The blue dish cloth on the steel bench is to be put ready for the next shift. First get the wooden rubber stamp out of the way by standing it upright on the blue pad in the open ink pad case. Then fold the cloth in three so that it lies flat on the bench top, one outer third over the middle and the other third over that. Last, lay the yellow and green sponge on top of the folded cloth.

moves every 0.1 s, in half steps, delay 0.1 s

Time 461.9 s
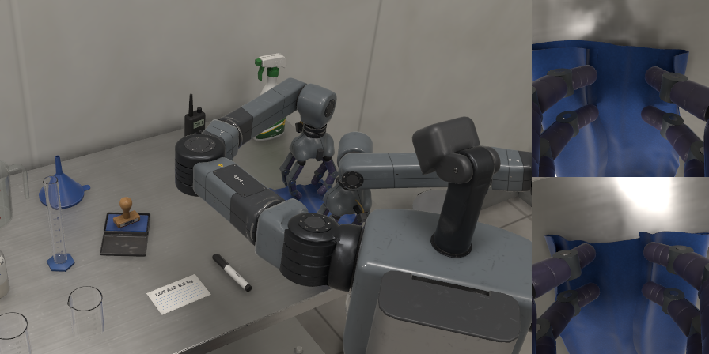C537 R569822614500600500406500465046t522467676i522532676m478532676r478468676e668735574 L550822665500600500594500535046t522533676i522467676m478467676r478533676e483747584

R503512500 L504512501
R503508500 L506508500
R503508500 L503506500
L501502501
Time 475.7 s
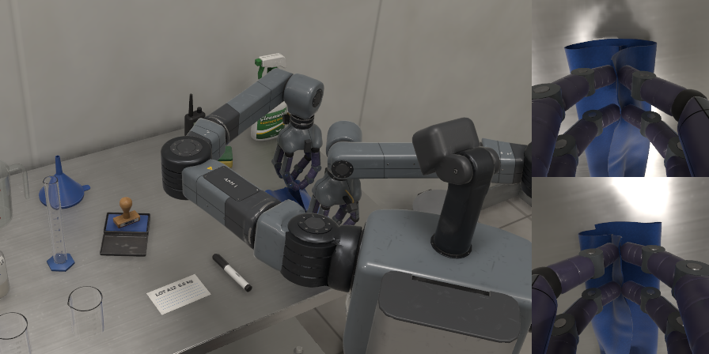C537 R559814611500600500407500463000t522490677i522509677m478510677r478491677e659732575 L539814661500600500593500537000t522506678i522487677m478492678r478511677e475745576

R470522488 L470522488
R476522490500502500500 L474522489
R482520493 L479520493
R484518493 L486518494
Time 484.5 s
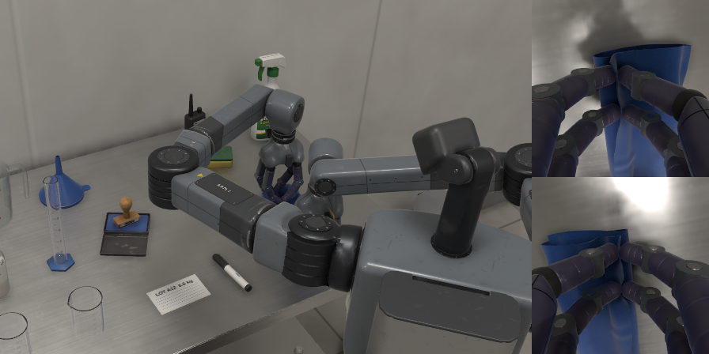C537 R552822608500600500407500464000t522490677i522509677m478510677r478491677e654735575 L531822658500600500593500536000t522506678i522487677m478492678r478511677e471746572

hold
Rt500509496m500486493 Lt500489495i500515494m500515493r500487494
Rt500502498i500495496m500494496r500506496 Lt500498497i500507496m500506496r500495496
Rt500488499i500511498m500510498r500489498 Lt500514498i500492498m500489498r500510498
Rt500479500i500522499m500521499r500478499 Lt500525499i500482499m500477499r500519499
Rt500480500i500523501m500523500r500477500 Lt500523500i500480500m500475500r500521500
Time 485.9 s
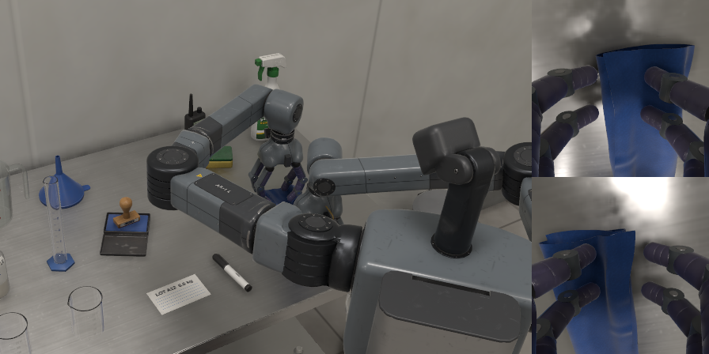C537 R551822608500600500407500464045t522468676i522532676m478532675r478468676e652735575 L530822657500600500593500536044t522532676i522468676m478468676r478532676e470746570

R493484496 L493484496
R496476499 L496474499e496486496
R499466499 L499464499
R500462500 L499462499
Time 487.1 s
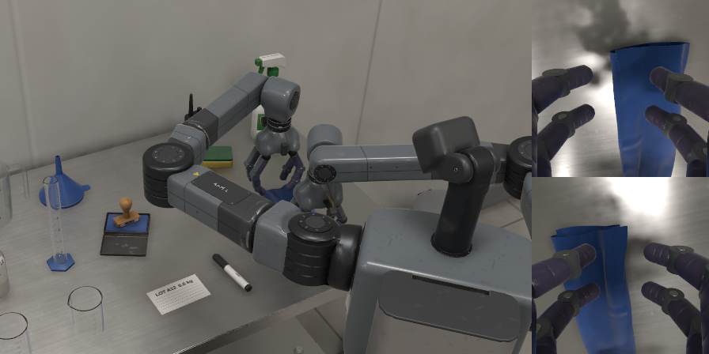C537 R551810607500600501406500466045t522468676i522532676m478532675r478468676e655730575 L526813658500600500594500534069t522545676i522457676m478457676r478543676e468743569

R531452494497508500500e531472494 L463482520504506501500t500521500i500478500m500478500r500522500
R538450493499508499500 L461482523504508501500
R545452491500510500500 L458486526504506501500
R551454488500510500500 L456488530504506501500
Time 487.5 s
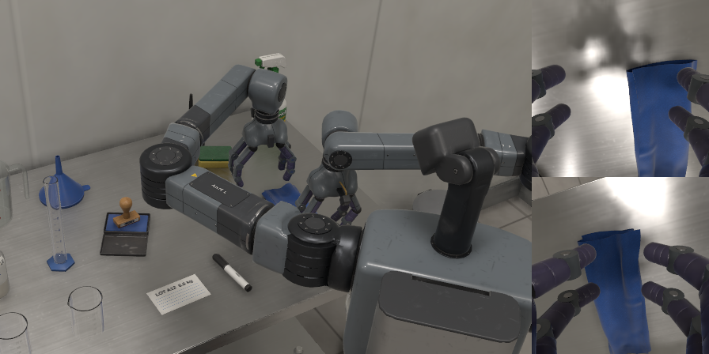C537 R560799605499600500404499472045t522468676i522532676m478532675r478468676e664725573 L517809664499600503596500530110t522565676i522436676m478435676r478565677e467743568

R556456485499510499500 L454488536504508501500
R559456485499510499500 L451490539504508501500
R563458484499510499500e559476480 L449494540504508501500
R571460482499510499500 L454496541506508503500
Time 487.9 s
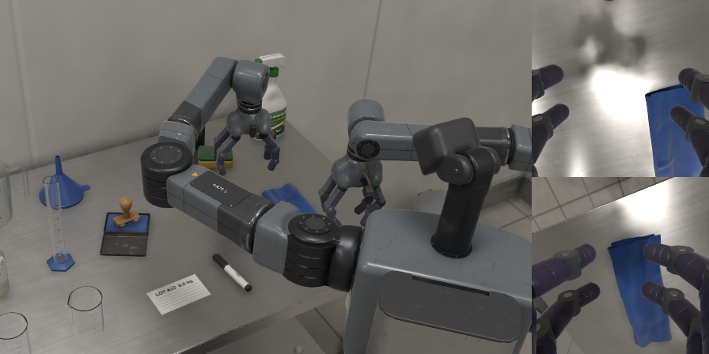C537 R573790602499600500402499480045t522468676i522532676m478532675r478468676e677720569 L506807672499600506597499523111t522566676i522435676m478435676r478565676e468742569

R578464481499510499500 L458498543506508503500
R579468479499510499500 L459502544506508503500
R578468484499510499500e565486463 L462504544506508503500
R575472484499510499500 L466508543504508501500
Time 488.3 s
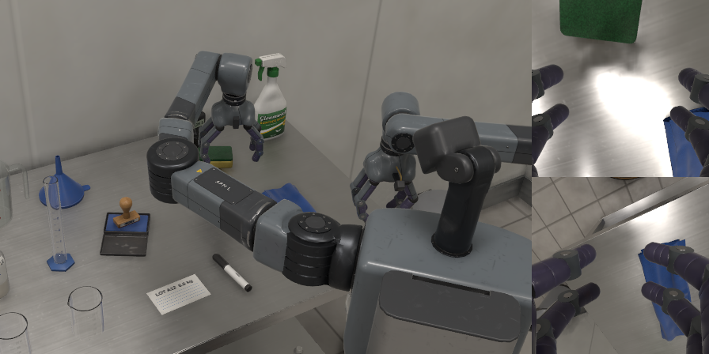C537 R590782598499600501401499488045t522468676i522532676m478532675r478468676e693717562 L496807682498600509599500517111t522566676i522435676m478435676r478565676e472743573

R573480482496510499500 L468510544506506500500
R569486484496508499500 L472510543507506501500
R562490485499508499500e549496461 L476510538506506503500
R555494487499506499500 L482508533504506501500
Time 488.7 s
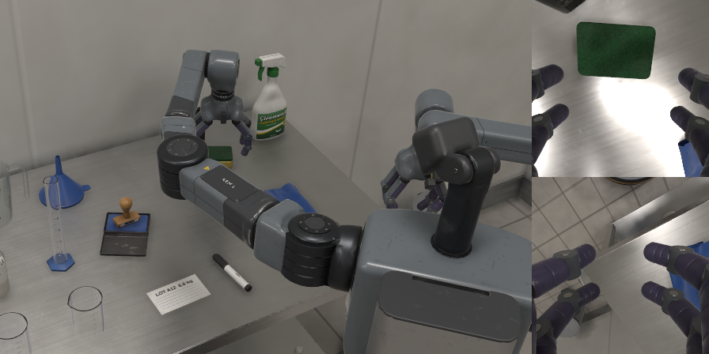C537 R605778594499600500400499495045t522468676i522532676m478532675r478468676e706717552 L490810692499599512599500512111t522566676i522435676m478435676r478565676e477744578

R545494488499506499500 L486508526504504501500
R525496494 L492504514
hold
R500500500
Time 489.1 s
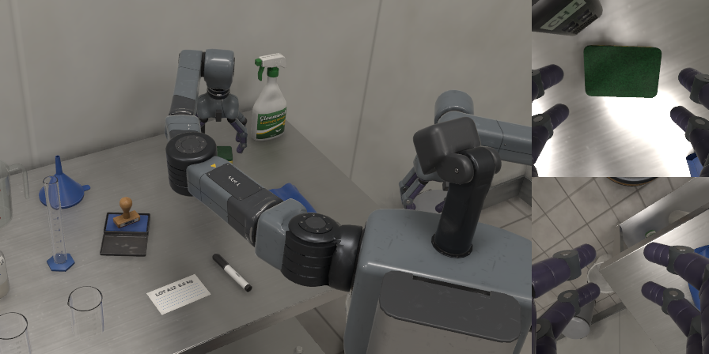C537 R612777592499600500400499497045t522468676i522532676m478532675r478468676e711717548 L488811695498599514599500510111t522566676i522435676m478435676r478565676e479744580

L500500500
hold
L501506501
L500514503
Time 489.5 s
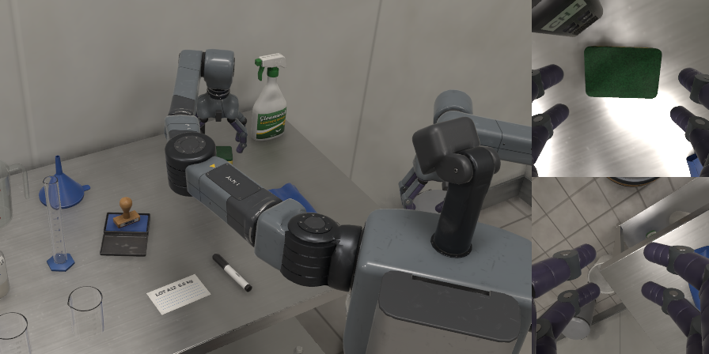C537 R612777592500600499400500497045t522468676i522532676m478532675r478468676e711717548 L488811696498599514599500510111t522566676i522435676m478435676r478565676e479744580

L500522506500502500500
L501526507
L503528508
L503528508
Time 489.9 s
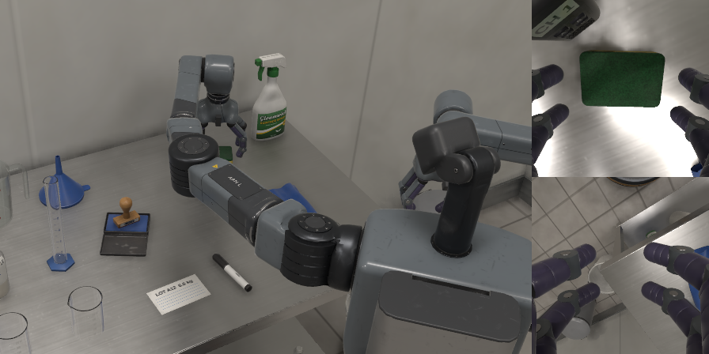C537 R612777592500600499400500497045t522468676i522532676m478532675r478468676e711717548 L488817697498599514600500509111t522566676i522435676m478435676r478565676e481746582

L501526507
L501526507500500500500
L500522506
L500516503
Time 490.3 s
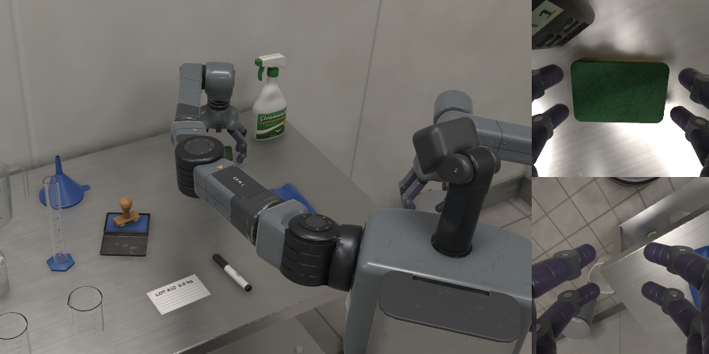C537 R612777592500600499400500497045t522468676i522532676m478532675r478468676e711717548 L488823699498599514600500509111t522566676i522435676m478435676r478565676e484748584

L501508501
hold
hold
hold
Lt500493500i500505500m500505500r500497500
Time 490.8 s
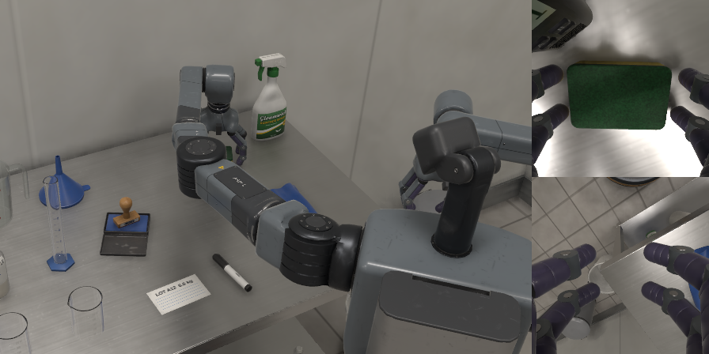C537 R612777592500600499400500497045t522468676i522532676m478532675r478468676e711717548 L488824699498599514600500509111t522566676i522435676m478435676r478565676e484749584

hold
Lt500495500i500505500m500505500r500497500
Li500505500m500505500r500496500
Li500505500m500505500
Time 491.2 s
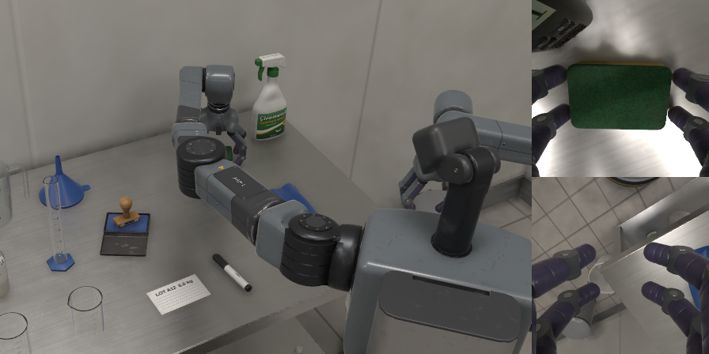C537 R612777592500600499400500497045t522468676i522532676m478532675r478468676e711717548 L488824699498599514600500509099t522559676i522441676m478441676r478562676e484749584

Lt500499500i500505500m500505500r500496500
Lt500497500i500505500m500505500r500496500
Lt500497500i500505500m500505500r500496500
Lt500497500i500505500m500505500r500496500
Lt500496500i500505500m500505500r500496500
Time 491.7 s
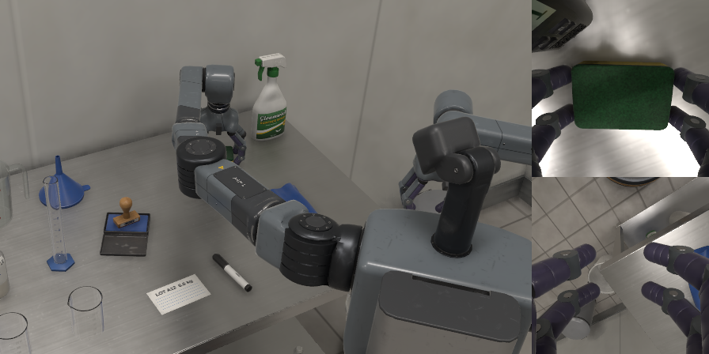C537 R612777592500600499400500497045t522468676i522532676m478532675r478468676e711717548 L488824699498599514600500509089t522557676i522448676m478448676r478557676e484749584

Li500505500m500505500r500496500
Lt500496500i500505500m500505500r500496500
Lt500496500i500505500m500505500r500496500
Lt500495500i500505500m500505500r500496500
Li500505500m500505500r500496500
Lt500495500i500505500m500505500r500496500
Lt500495500i500505500r500496500
Lm500505500r500496500
Lt500495500i500505500r500496500
Lm500505500
Lt500495500i500505500r500500499
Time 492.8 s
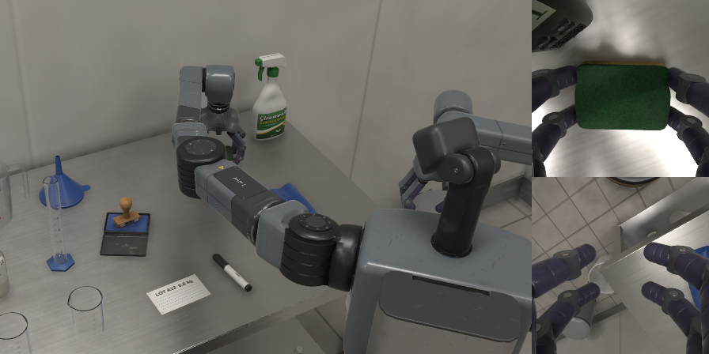C537 R612777592500600499400500497045t522468676i522532676m478532675r478468676e711717548 L488824699498599514600500509076t522549676i522454676m478454676r478554676e484749584

Lm500505500
Lt500495500i500505500
Lt500500499m500505499r500499500
Li500505499m500505499
Li500505499m500505499r500499500
Lt500499500i500505500m500505500r500499500
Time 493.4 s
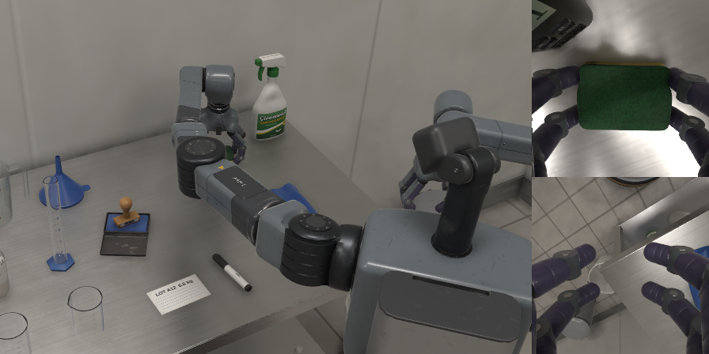C537 R612777592500600499400500497045t522468676i522532676m478532675r478468676e711717548 L488824699498599514600500509076t522551676i522456676m478456676r478556676e484749584

Lt500499500i500505500
Lt500499500m500505500r500499500
Lt500499500i500505499
Lt500497500m500504499r500495500
Lt500493499i500509498m500509498r500489500
Lt500490499i500511498m500512498r500486500
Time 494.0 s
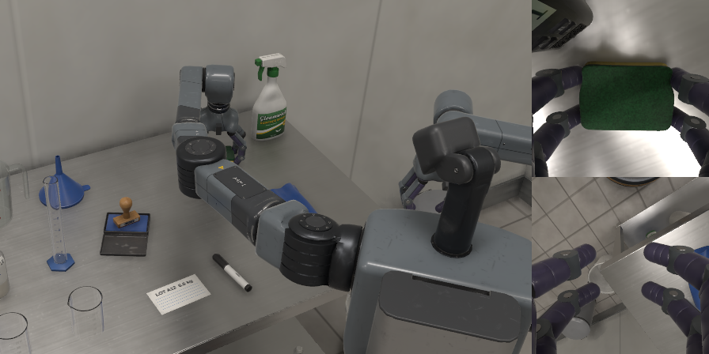C537 R612777592500600499400500497045t522468676i522532676m478532675r478468676e711717548 L488824699498599514600500510074t522552676i522459676m478458676r478555676e484749584

Li500511499
L500498500r500491500
L500492500i500506499m500506499r500494499
L500486497i500504500m500505500r500496500
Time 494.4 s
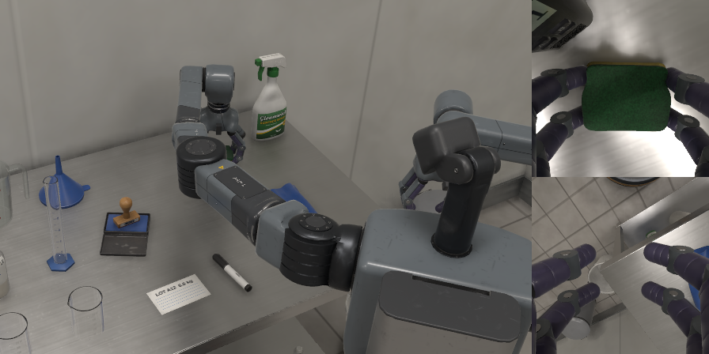C537 R612777592500600499400500497045t522468676i522532676m478532675r478468676e711717548 L488823699498599514600500509065t522548675i522463675m478462675r478550676e484748584

L501478496t500496500i500503500m500504500r500497500
L501470493t500497500i500502500m500503500r500498500
L501466490m500503500
L503466486t500498501i500502500e484480490
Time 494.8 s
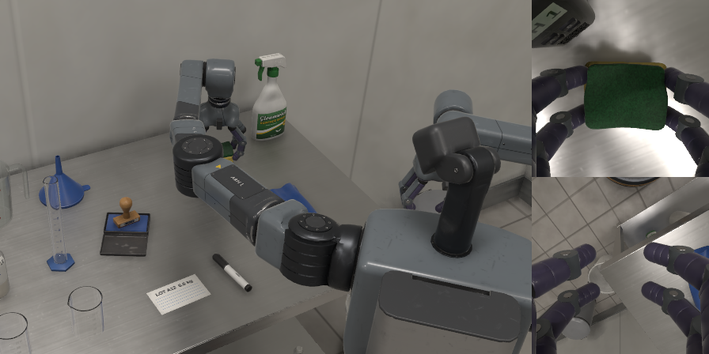C537 R612777592500600499400500497045t522468676i522532676m478532675r478468676e711717548 L488817698498599514600500509067t522548676i522461676m478461676r478552676e482746582

L507470482m500503500r500497500
L506478483t500498500m500503499
L503490491r500498500
hold
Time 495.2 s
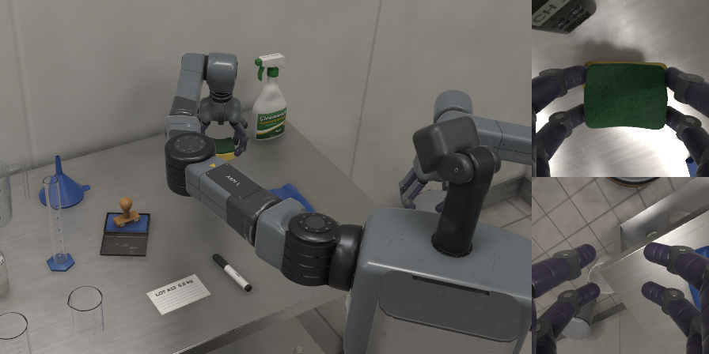C537 R612777592500600499400500497045t522468676i522532676m478532675r478468676e711717549 L489812695498599514600500510069t522549676i522460676m478459676r478552676e478744580

hold
hold
Li500503499
hold
L508498491500506500500
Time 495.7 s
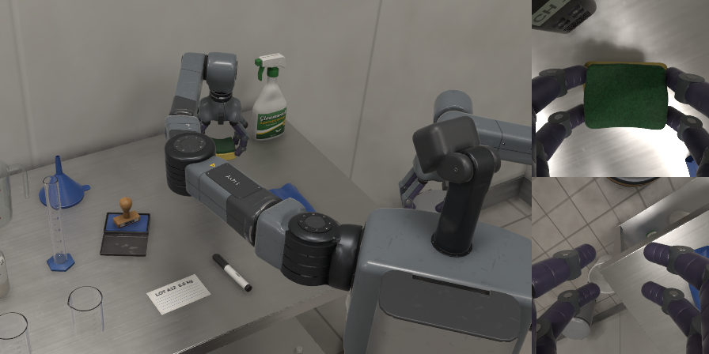C537 R612777592500600499400500497045t522468676i522532676m478532675r478468676e711717549 L489812695498599514600500509070t522549676i522460676m478459676r478553676e479744580

L517496483500514500500
L521496476500518500500
L524496473500520500500
L528494471499524499500
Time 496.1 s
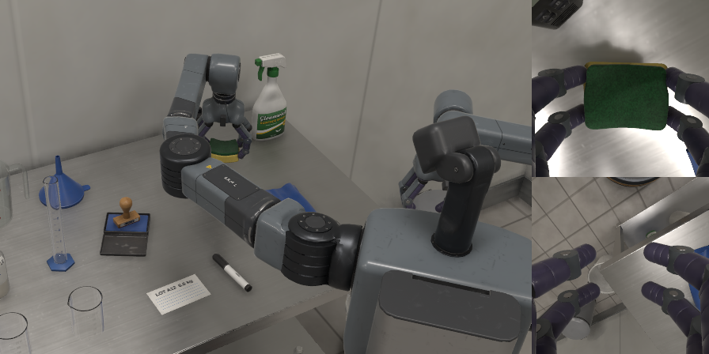C537 R612777592500600499400500497045t522468676i522532676m478532675r478468676e711717549 L493812691500599514600501499070t522549676i522460676m478459676r478553676e474744576

L531494469499524499500
L532496464500526500500
L534496460500528500500
L536498460499528499500m500504500
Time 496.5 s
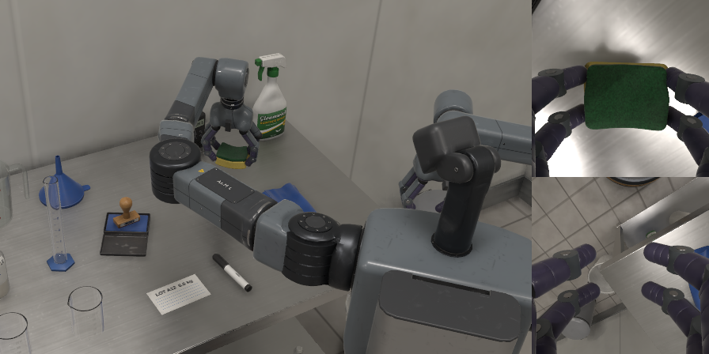C537 R612778592500600499400500497045t522468676i522532676m478532675r478468676e711717549 L500811683502599514598501479070t522549676i522460676m478459676r478553676e470743571

L539500460499528499500
L541500459499530499500
L543500456497530500500
L545500454497530500500
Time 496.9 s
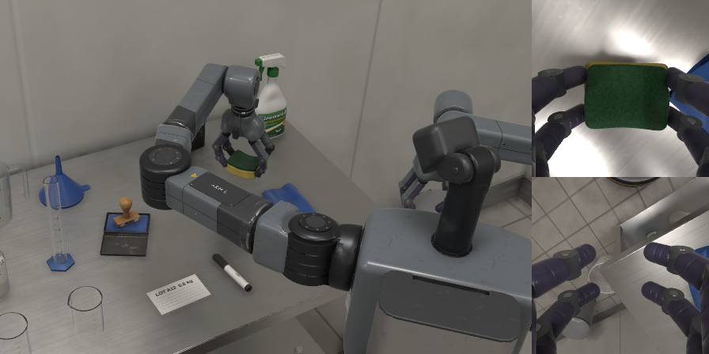C537 R612777592500600499400500497045t522468676i522532676m478532675r478468676e711717549 L509811674505599513590501457070t522549676i522460676m478458676r478553676e466743566

L548500454499530499500
L548500451499530499500
L549500450499530499500
L548502449499530499500
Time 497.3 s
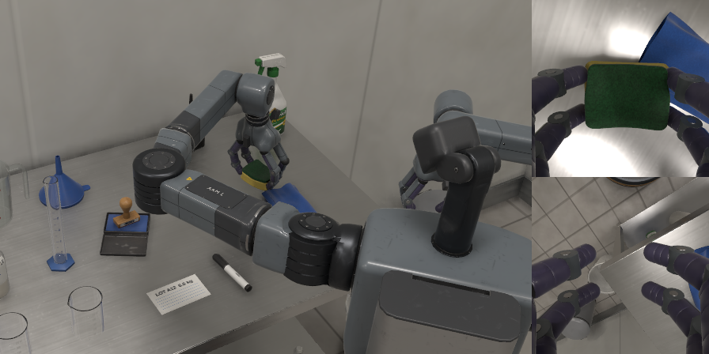C537 R612777592500600499400500497045t522468676i522532676m478532675r478468676e711717549 L520811663508599511578501437070t522549676i522460676m478458676r478553676e463743562

L549502450499530499500
L548500451500528500500
L546500453500524500500
L545500457497524500500
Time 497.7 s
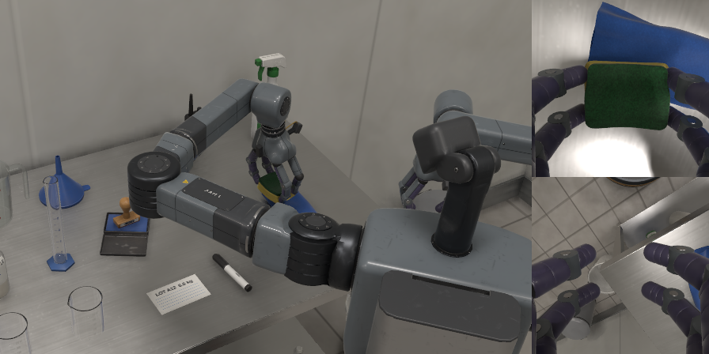C537 R612777592500600499400500497045t522468676i522532676m478532675r478468676e711717549 L530811653510599510564501423070t522549676i522460676m478458676r478553676e462743560

L542500463497524500500
L541502467499520499500
L536504469499518499500
L534508471500512500500
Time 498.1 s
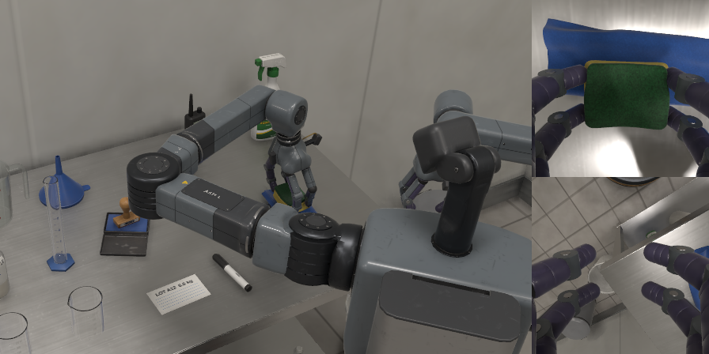C537 R612777592500600499400500497045t522468676i522532676m478532675r478468676e711717549 L540812644512599507548500412070t522549676i522460676m478458676r478553676e462743560

L532514473500506500500
L525524477499504499500
L517530483
L508530491
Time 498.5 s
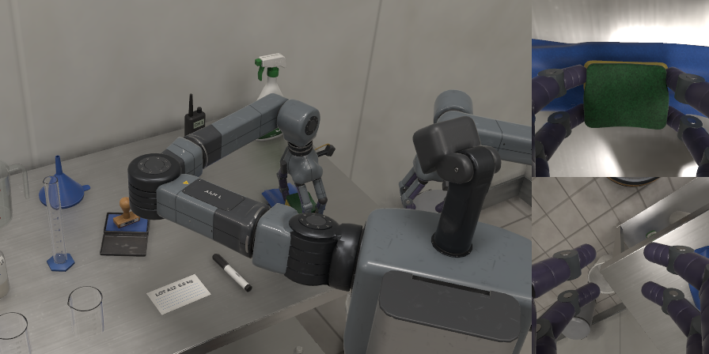C537 R612777592500600499400500497045t522468676i522532676m478532675r478468676e711717549 L547816638512599506543500410070t522549676i522460676m478458676r478553676e462744560

L503526497
L500516500
hold
hold
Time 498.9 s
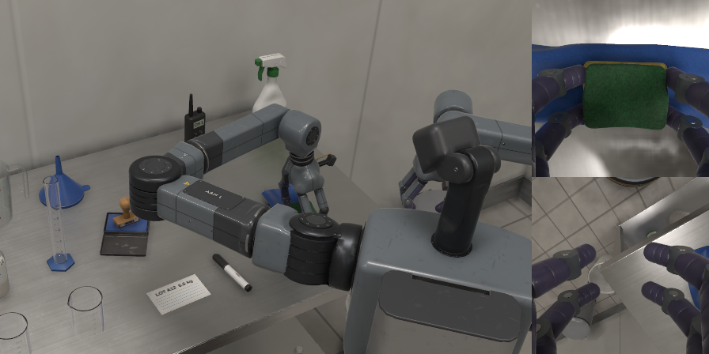C537 R612777592500600499400500497045t522468676i522532676m478532675r478468676e711717549 L547821637513599506543500410070t522549676i522460676m478458676r478553676e463745560

L499500499
L499502499
L499504499
L500504500e500492503
hold
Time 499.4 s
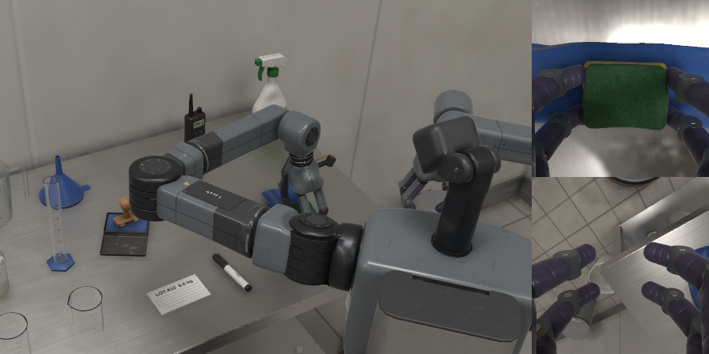C537 R612777592500600499400500497045t522468676i522532676m478532675r478468676e711717548 L547821637513599506543500410070t522549676i522460676m478458676r478553676e462744560

hold
hold
hold
hold
hold
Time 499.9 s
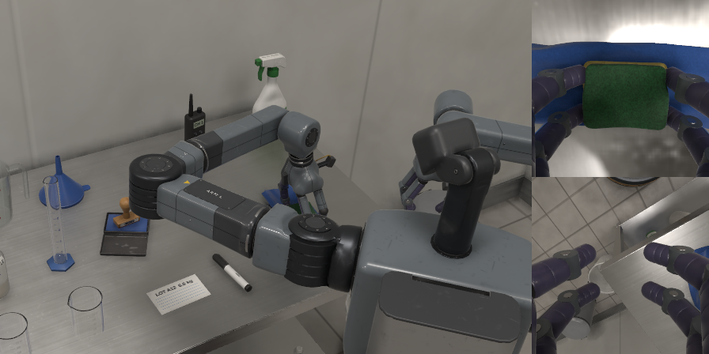C537 R612777592500600499400500497045t522468676i522532676m478532675r478468676e711717548 L547821637513599506543500410070t522549676i522460676m478458677r478553676e462744560

L500500500t500499500i500501500m500501500r500498500
Lt500507500i500490501m500491500r500505500
Lt500515500i500478500m500479500r500512500
Lt500515500i500477499m500478499r500512500
Lt500511500i500482499m500483499r500509500
Lt500505500i500492499m500492499
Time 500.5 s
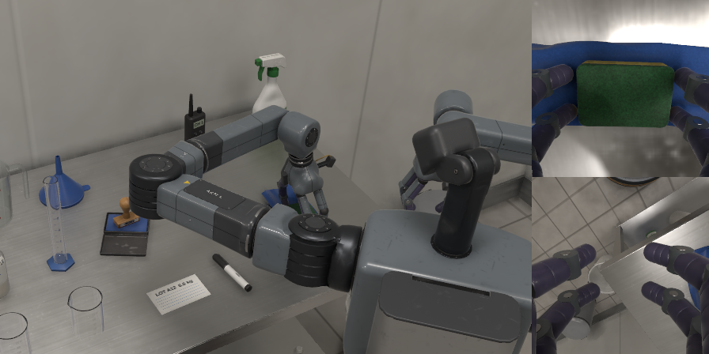C537 R612777592500600499400500497045t522468676i522532676m478532675r478468676e711717548 L547821637513599506543500410109t522565676i522437676m478437677r478565676e462744560

Lt500501500
hold
hold
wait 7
L500486500500496503500
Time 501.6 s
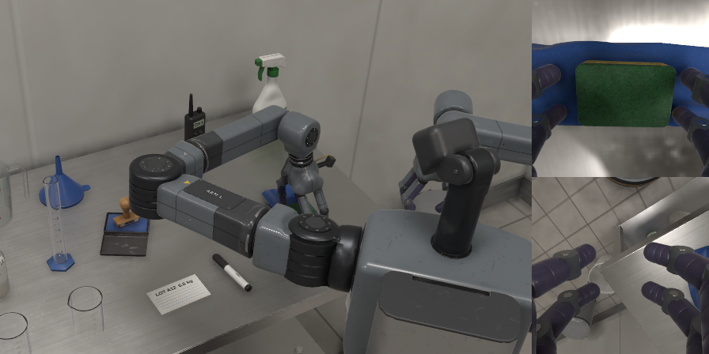C537 R612777592500600499400500497045t522468676i522532676m478532675r478468676e711717548 L547821637513599506543500410116t522567676i522432676m478432676r478568676e462744560

L501470501500492503500
L501460501499490501500
L499456499497490503500
L494450497497488503500
